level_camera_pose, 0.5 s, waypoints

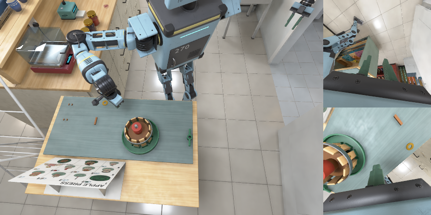R -285 876 464, -1 100 0, -78 -1 62, 0. L 769 802 964, -31 87 -37, 75 -2 -67, 34. Base. Camera 1051, -4 89 45, 100 4 0
R429719366499600500422499562000 L692701491469587463575498433034 B500500500

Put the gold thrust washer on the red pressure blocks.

R424717370499600500415499553039
